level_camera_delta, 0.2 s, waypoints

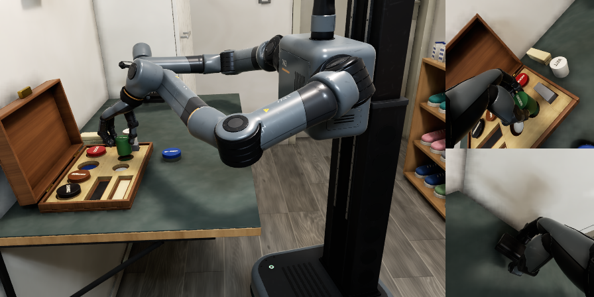R -338 461 1618, 0 100 0, 6 0 100, 54, tips 17 12 124, 27 82 125, 6 82 125, -16 82 121. L -308 419 1016, 1 100 0, 97 -1 -25, 36, tips 17 -21 123, 26 -74 125, 6 -73 125, -14 -68 121. Base. Camera 1296, -2 41 91, 100 4 0

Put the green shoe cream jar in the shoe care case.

R500500499500500500501t500500500i500499500m500499500r500500500 L500505501500500501485t501492499i499507499m500503499r500500500 B500500500
